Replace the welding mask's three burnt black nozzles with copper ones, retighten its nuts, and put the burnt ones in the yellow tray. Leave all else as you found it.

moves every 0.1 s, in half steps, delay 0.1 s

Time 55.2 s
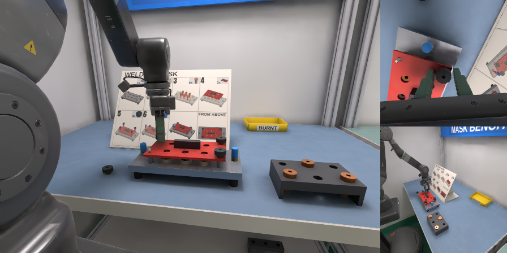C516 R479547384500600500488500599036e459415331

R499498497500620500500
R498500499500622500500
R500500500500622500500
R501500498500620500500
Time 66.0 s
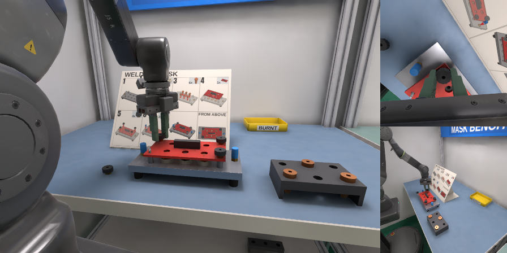C516 R479547384500600500559500581025e459414331

R501498498500378500500
R501498498500378500500
R501498498500378500500
R501498498500382500500
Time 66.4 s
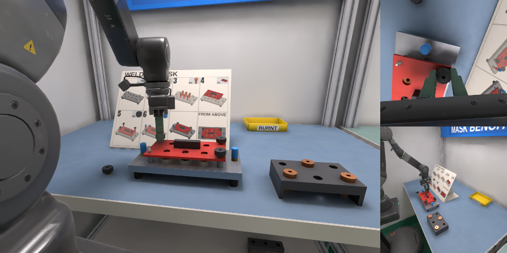C516 R479547384500600500474500597025e459414331

R501498498500400500500
R501498498500422500510
R501498498500454500500
hold
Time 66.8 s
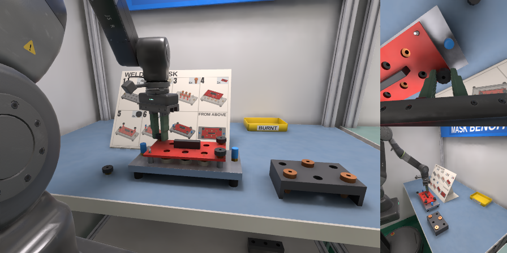C516 R479546384500600500416500554025e459414331

hold
hold
hold
R498500499500530500500
R498500499501562498500
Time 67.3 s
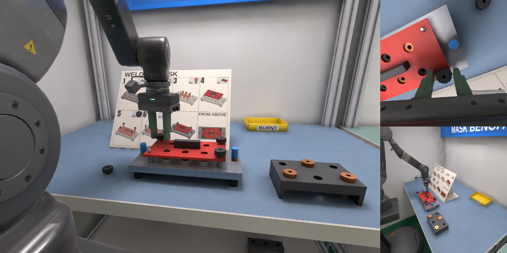C516 R479546384500600500412500548035e459414331

R499498497501592498500
R499498497500610500500
R501498498500618500500
R501500498500622500500
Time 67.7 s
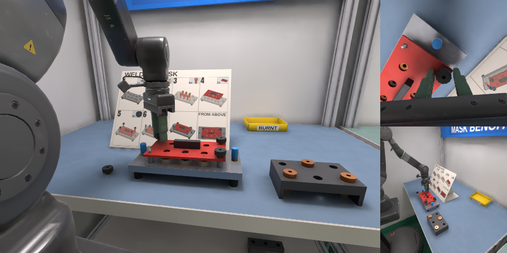C516 R479546384500600500456500590035e459414331

R499498497500622500500
R499498497500620500500
R498498499500620500500
R498500499500622500500
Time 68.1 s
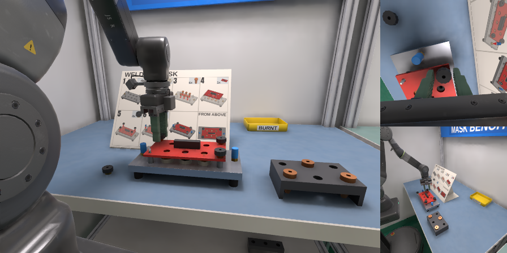C516 R479546384500600500542500591035e459414331

R501500498500622500500
R501500498500620500500
R499498497500620500500
R499498497500622500500
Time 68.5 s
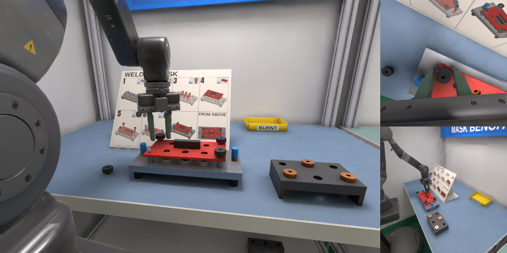C516 R479546384500600500597500524035e459414331

R499498497500622500500
R500500500500620500500
R500500500500620500500
R501498498500622500500
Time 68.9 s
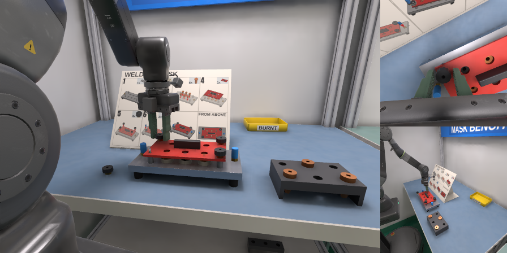C516 R479546384500600500586500448035e459414331

R499498497500622500500
R499498497500620500500
R499500497500620500500
R501500498500622500500
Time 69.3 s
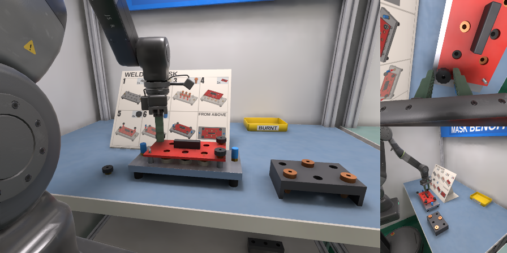C516 R479546384500600500503500400035e459414331

R500498500500622500500
R498498499500618500500
R499498497501600498500
R499500497501578498465
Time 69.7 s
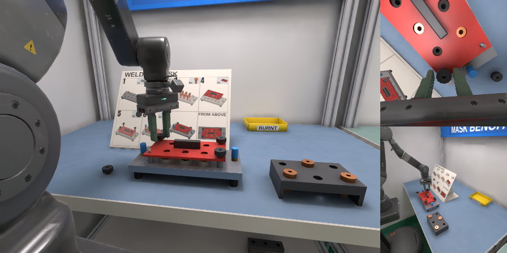C516 R479546384500600500431500427035e459414331

R498498499500544500500
R500498500500516500500
hold
R499500497
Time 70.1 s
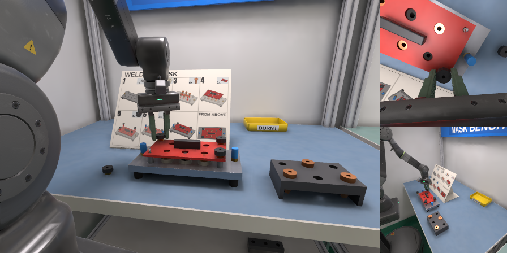C516 R479546384500600500406500467026e459414331

hold
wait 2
R499500497500470500500
R499500497500438500500
R499500497500408500500
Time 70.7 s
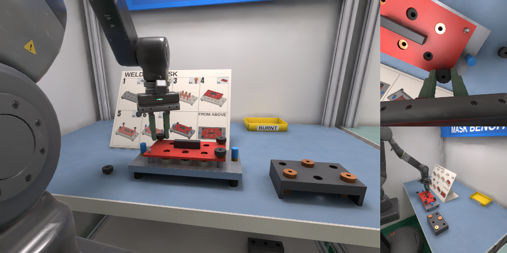C516 R479546384500600500409500459026e459414331

R499500497500390500500
R499500497500382500500
R499500497500380500500
R499500497500378500500
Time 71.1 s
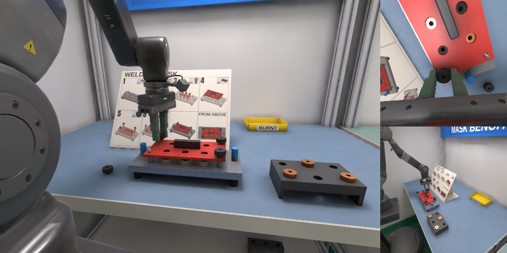C516 R479546384500600500452500412026e459414331

R501500498500378500500
R501500498500378500500
R501500498500378500500
R501500498500380500500
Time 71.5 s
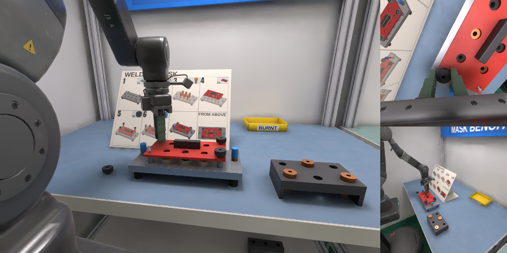C516 R479546384500600500548500412026e459414331

R501500498500380500500
R501500498500378500500
R499500497500378500500
R498500499500380500500
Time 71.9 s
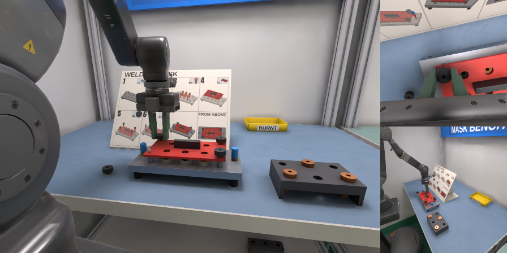C516 R479546384500600500598500482026e459414331

R498500499500380500500
R499500497500378500500
R499500497500378500500
R499500497500378500500
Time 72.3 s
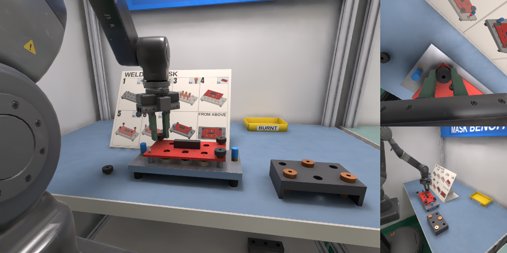C516 R479546384500600500583500557026e459414330

R499500497500378500500
R499500497500380500500
R499500497500380500500
R499500497500378500500
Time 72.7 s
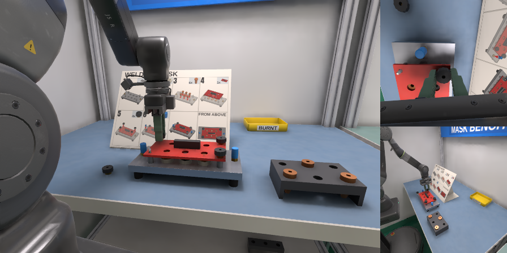C516 R479546384500600500507500600026e459414331

R499500497500382500500
R499500497500398500500
R499500497500422500510
R499500497500456500500
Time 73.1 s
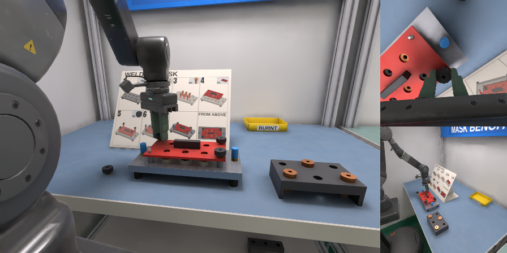C516 R479546384500600500423500564026e459414331

R499500497500484500500
hold
hold
hold
R500498500500530500500
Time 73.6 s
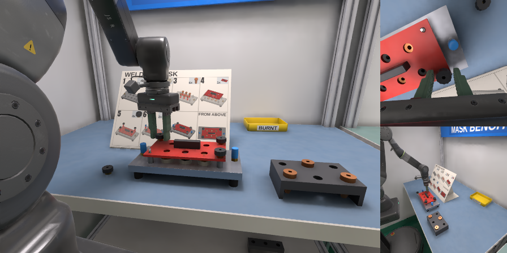C516 R479546384500600500412500548036e459414331

R500498500500562500500
R499498497500592500500
R499498497501610498500
R499498497501618498500
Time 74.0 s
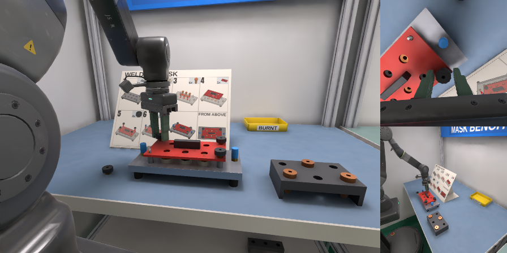C516 R479546384500600500438500579036e459414331

R499500497500620500500
R501500498500622500500
R500500500500622500500
R500498500500622500500
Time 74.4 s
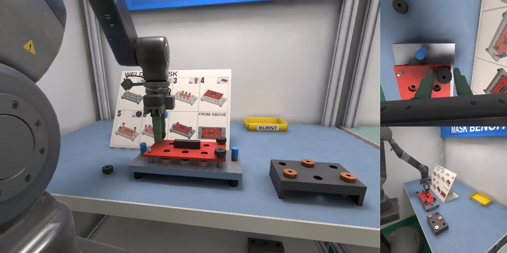C516 R479546384500600500521500598036e459414331

R499498497500620500500
R499498497500620500500
R499498497500622500500
R501498498500622500500
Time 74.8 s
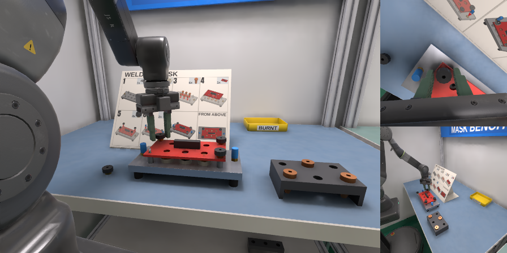C516 R479546384500600500584500555036e459414331

R501500498500620500500
R498500499500620500500
R498500499500622500500
R499498497500622500500
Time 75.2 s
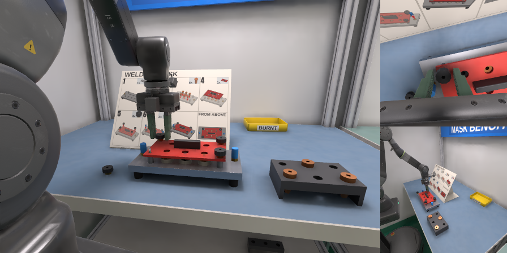C516 R479546384500600500591500459036e459414331

R501498498500620500500
R501498498500620500500
R499500497500622500500
R499500497500622500500
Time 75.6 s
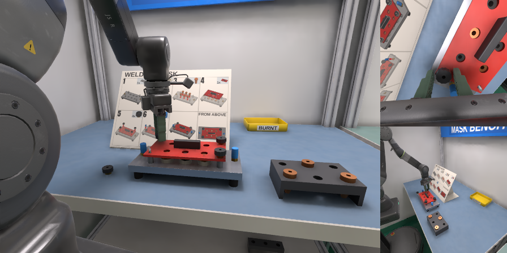C516 R479546384500600500525500403036e459414331

R499498497501620498500
R500498500501620498500
R500498500500618500500
R501500498500602500500
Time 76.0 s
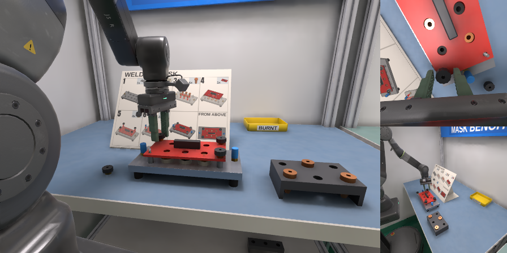C516 R479546384500600500440500420036e459414330

R499500497500578500464
R499500497500544500500
R498498499500516500500
hold
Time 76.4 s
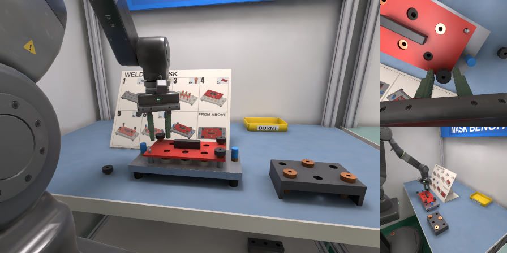C516 R479546384500600500406500466026e459414331

hold
hold
R499498497501470498500
R499498497503440499500
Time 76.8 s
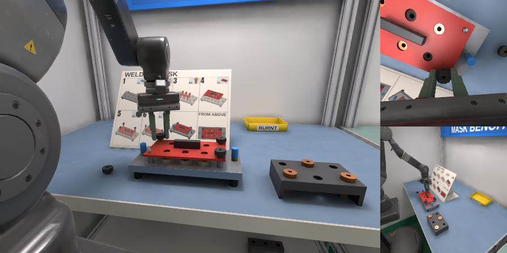C516 R479546384500600500406500467025e459414331

R499498497500412500500
R499498497500394500500
R499498497500384500500
R499498497500384500500
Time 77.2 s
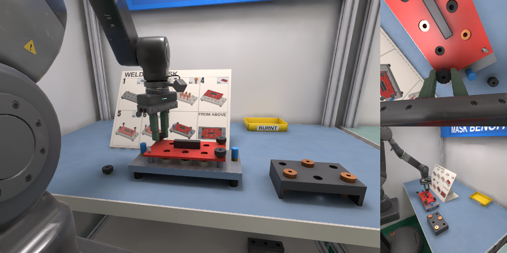C516 R479546384500600500449500414025e459414331

R499498497500384500500
R499498497500384500500
R499498497500382500500
R499498497500382500500
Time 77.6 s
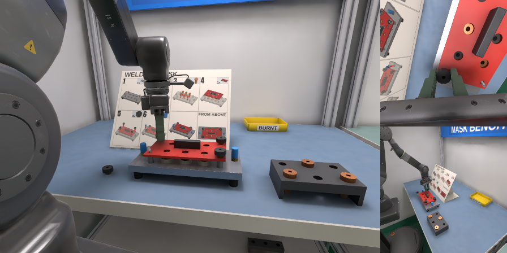C516 R479546384500600500532500405025e459414331

R499498497500384500500
R499498497500384500500
R499498497500382500500
R499498497500382500500
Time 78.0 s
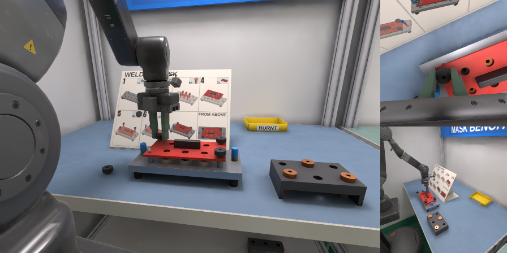C516 R479546384500600500593500463025e459414331

R499498497500384500500
R499498497500384500500
R499498497500384500500
R499498497500384500500
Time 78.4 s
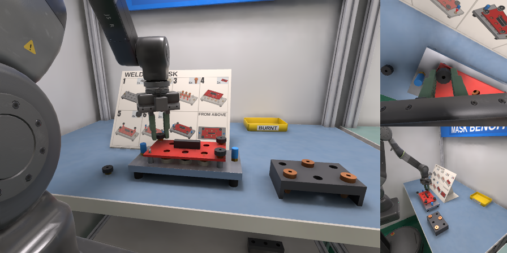C516 R479546384500600500593500536025e459414330

R499498497500382500500
R499496497500382500500
R499496497500384500500
R499494497500388500500
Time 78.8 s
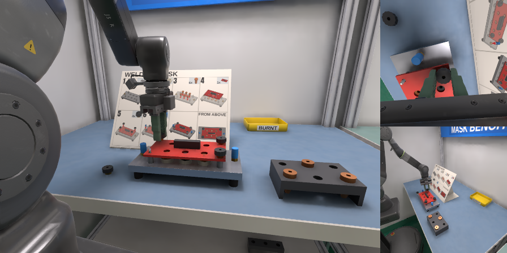C516 R479546384500600500523500597025e459414330

R501494498500402500500
R501496498500424500500
R500496500500456500500
R498498499
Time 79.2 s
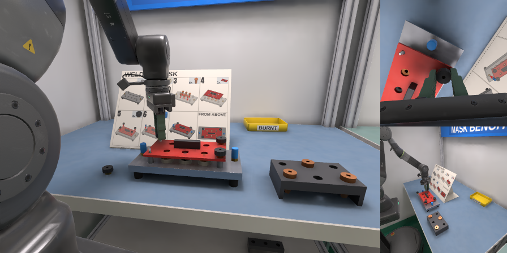C516 R479545384500600500459500591025e459414330

hold
hold
R501488498
R499476497500504500500
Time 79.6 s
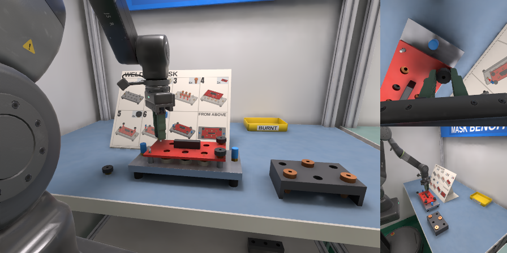C516 R479545384500600500457500590025e459414330

R496462500500520500500
R484458502500540500500
R454470513500568500500
R423488524500590500500
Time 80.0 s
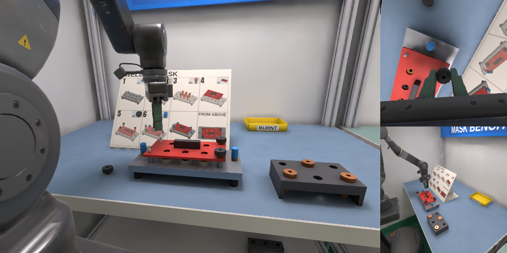C516 R477538384500600500477500597025e458411325

R406504528500598500500
R407516526500600500500
R424534522502602501500
R447554516502602501500
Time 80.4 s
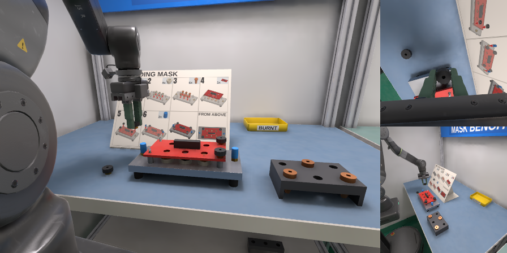C516 R458539390501600500547500588025e450412327

R471574508501598503500
R489586502499594502500
R498578499500578500500
R499560497502558501500
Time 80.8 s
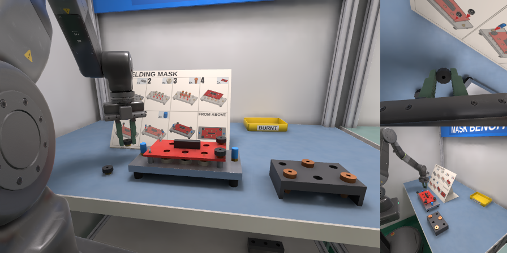C516 R452556392500600499593500537025e445419339

R499540497502532501500
R501524498500512500510
R501510498
hold
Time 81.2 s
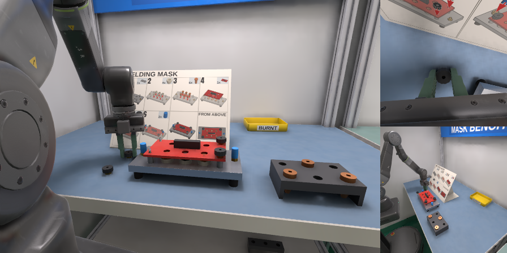C516 R452564392500600499599500517025e444425346

hold
hold
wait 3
R501482498500514500500
R501460498500532500500
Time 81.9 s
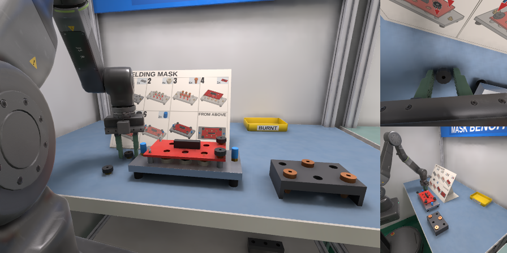C516 R452564392500600499599500517035e444425347

R502428497501558498500
R508404495501582498500
R526400493500598500500
R551416488500606500500
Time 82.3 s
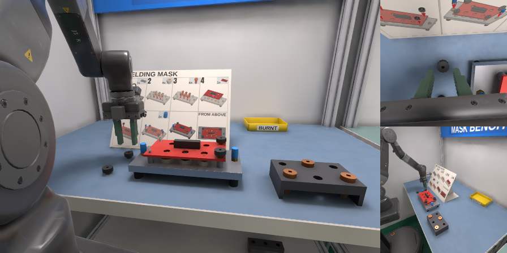C516 R453550392501600500597499477035e446418336

R581446481500608500500
R604472474500608500500
R618490471500606500500
R624496470500604500500
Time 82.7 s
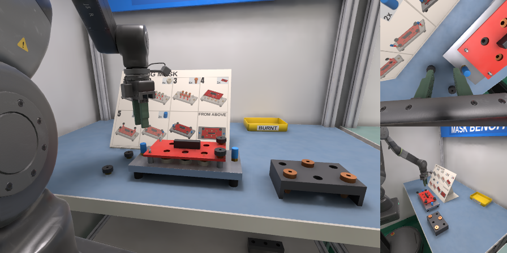C516 R468538388500600500552500415035e454412326

R625500469500604500500
R625500469501604498500
R625500471499602497500
R623500472499598497500
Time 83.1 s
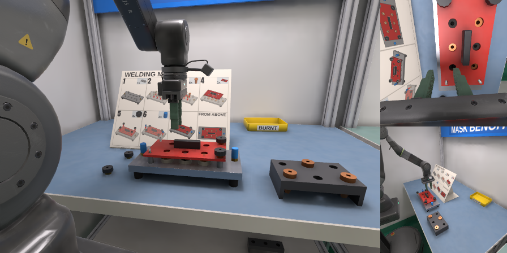C516 R494537382499600500478500402035e465412325

R609504475498588499500
R588508478500574500500
R559512486501550498500
R533512490499528497500
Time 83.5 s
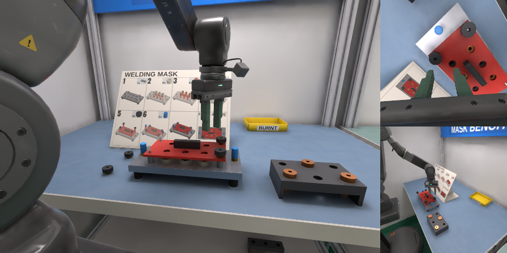C516 R515538377499600500427499431035e476414326

R513506494
R504502498
hold
hold
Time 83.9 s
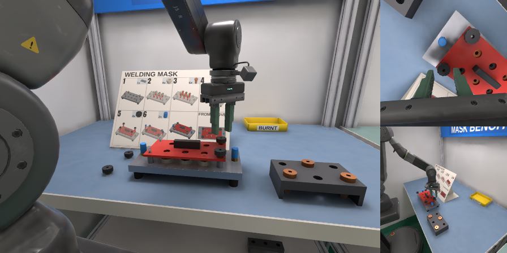C516 R522540376500600500416500446035e479415327

hold
hold
hold
R497498498
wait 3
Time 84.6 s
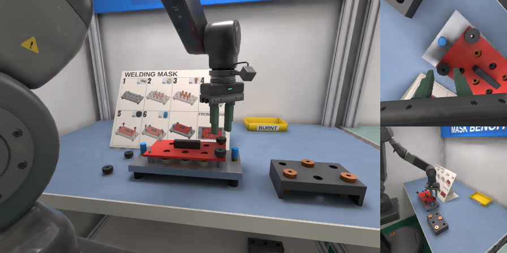C516 R522540376500600500416500446035e479415327

R498514499
R498530499
R498534499
R499528497
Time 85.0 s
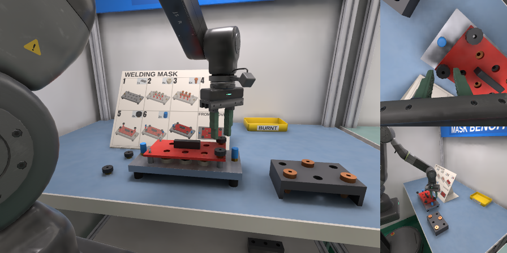C516 R522544376500600500416500446035e480417329

R499516497
hold
hold
R498498499500502500465
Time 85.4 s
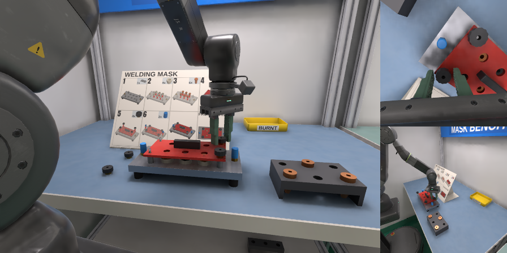C516 R522547376500600500416500446035e481418331

hold
hold
hold
hold
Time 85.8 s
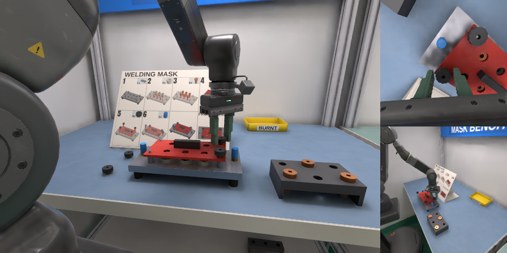C516 R522547376500600500416500446028e481418331

hold
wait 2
R499498497500470500500
R499498497500438500500
R499498497500412500500
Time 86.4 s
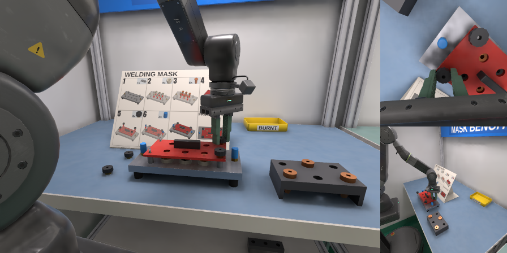C516 R522547376500600500417500445026e481418331

R498498499502394501500
R498498499502384501500
R498498499500384500500
R498498499500384500500
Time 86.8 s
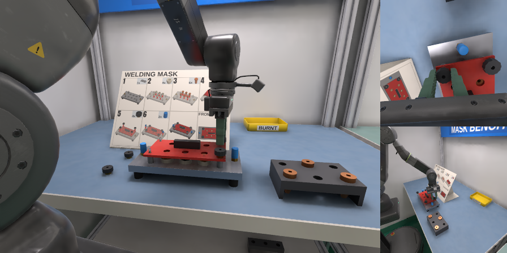C516 R522547376500600500481500402026e481418331

R498498499500384500500
R498498499500382500500
R498498499500382500500
R498498499500384500500
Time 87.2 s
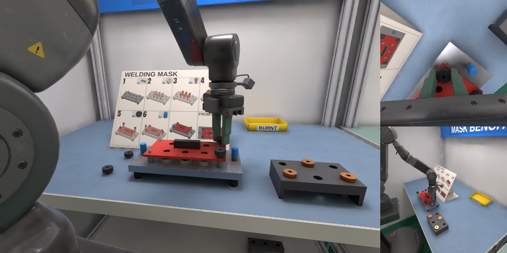C516 R522547376500600500562500422026e481418331

R498498499500384500500
R498498499500384500500
R498498499500384500500
R498498499500382500500
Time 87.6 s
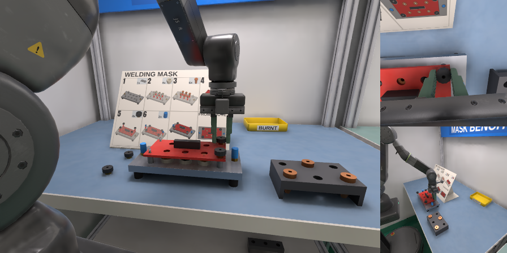C516 R522547376500600500600500496026e481418331

R498498499500382500500
R498498499500384500500
R498498499500384500500
R498498499500384500500
